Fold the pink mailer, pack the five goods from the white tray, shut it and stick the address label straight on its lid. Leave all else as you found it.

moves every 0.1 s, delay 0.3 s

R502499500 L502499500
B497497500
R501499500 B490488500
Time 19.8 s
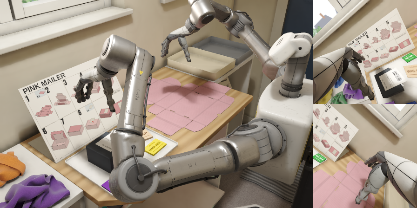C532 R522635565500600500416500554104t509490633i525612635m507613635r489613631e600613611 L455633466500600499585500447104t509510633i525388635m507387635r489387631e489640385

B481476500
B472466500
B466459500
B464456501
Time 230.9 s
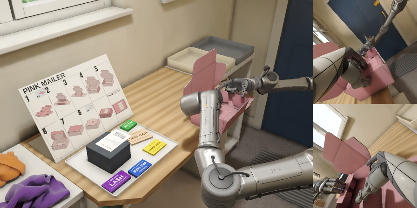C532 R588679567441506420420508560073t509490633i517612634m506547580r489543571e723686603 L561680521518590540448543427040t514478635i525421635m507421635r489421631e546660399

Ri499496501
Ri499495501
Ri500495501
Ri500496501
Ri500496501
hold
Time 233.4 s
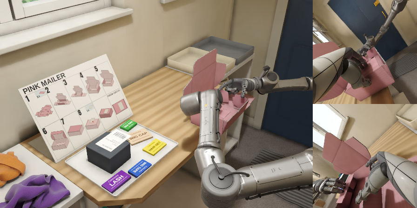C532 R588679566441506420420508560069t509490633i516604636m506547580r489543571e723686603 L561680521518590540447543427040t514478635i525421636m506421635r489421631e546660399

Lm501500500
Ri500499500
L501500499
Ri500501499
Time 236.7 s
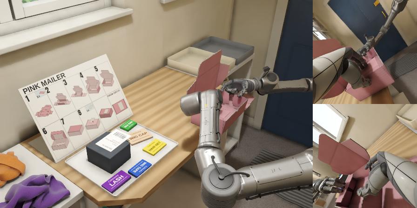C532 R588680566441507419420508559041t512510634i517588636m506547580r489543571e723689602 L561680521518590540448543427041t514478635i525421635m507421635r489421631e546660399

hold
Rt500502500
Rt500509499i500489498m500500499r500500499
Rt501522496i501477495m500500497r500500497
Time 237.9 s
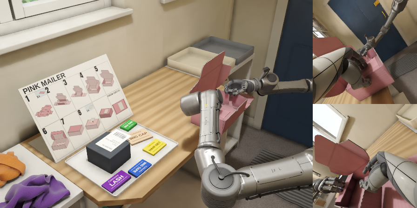C532 R588680566441506419420507559017t515526633i517573635m507546576r490543569e723689602 L561680521518590540448543427040t514477634i524421636m506421635r489421631e546660399

Rt499495499i497510499
Rm500500501
Rt500499500i497504499
Ri497503500
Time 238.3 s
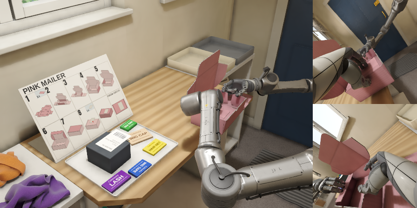C532 R588680566441507420420507559037t513514634i517589635m507547580r489543572e723689602 L561680521518590540448543427040t514477634i525421636m507421635r489421631e546660399

Rt500500501i497502500 Lt500500499i499502499
Rt500501501i497501500
Ri498500500
Rt500502500 Li500502500
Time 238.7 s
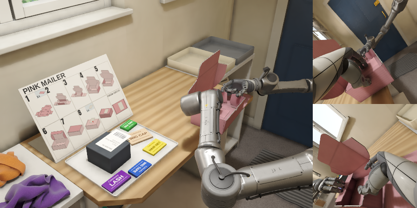C532 R588680566441507420420507559038t513514634i516589636m507547580r489543572e723689602 L561680521518590540448543427040t514477635i525421635m507421635r489421631e546660399

Ri498500500 Lm499500500
hold
Rt500501499i499501499
Ri499501499
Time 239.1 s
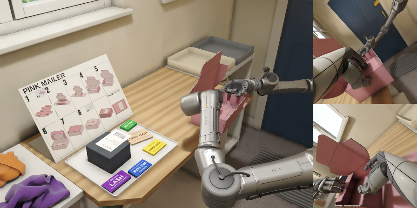C532 R588680566441507419420507559035t513516634i516586636m507547580r489543572e723689602 L561680521518590540448543427040t514477634i525421635m507421635r489421631e546660399

Rt500501500 L500501499
Ri499502500 L501504499498499501500i500501500m501500500
L501505499497498502500
R500499499500500500500t500501500 L500499499500500500500
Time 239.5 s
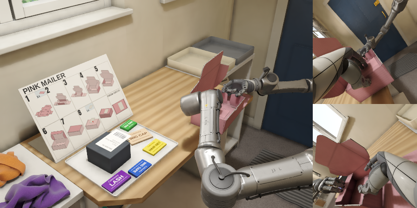C532 R588680566441507419420507559033t513517634i516584635m507547580r489543572e723689602 L561680521518590540448543427040t514477634i525421635m506421635r489421631e546660399

L500497499
Ri500502500
hold
R501500500
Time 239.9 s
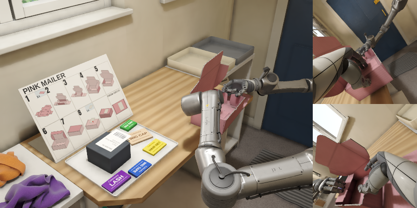C532 R588680566441507420420507559033t513517634i515585635m507547580r489543572e723689602 L561681521518590539448542426040t514477634i525421635m507421635r489421631e546660399

Ri500501500
L501501500
L502503500499499502500
L502505499498498502500
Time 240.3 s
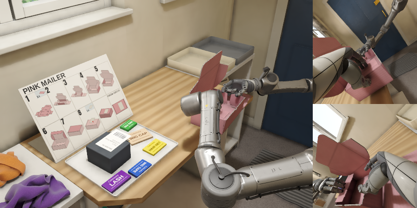C532 R588680567441507419420507559033t513517634i516586635m507547580r489543572e723689602 L561681521518590539448542426040t514477634i525421635m507421635r489421631e546660399

Ri500500501 L502505499497498502500i500501501
L502505499497498502500
Ri500499500 L502505499498498502500
L502505499498498502500t500501500
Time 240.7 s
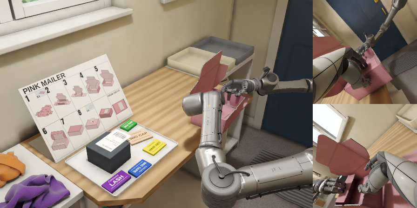C532 R588680567441507420420507559033t513517634i516586636m507547580r489543572e723689602 L561683521515592537449539424039t514477634i525422635m507421635r489421631e546659399

L501505500497499503500
L501504500498499502500i500500499
hold
hold
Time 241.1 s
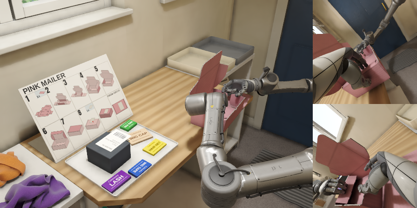C532 R588680567441507419420507559032t513517634i516585636m507547580r489543572e723689602 L562685521511593534450535421040t514477634i525422636m507421635r489421631e545657399

hold
L501500499499500501500t500498500i500499500m500502500r500502500
L501500499497500502500t501496500m500505500r500505500
Rt500499500 L500501499496500503500t501496500m499500500
L500502500495500503500t500501500m499500500r500503500
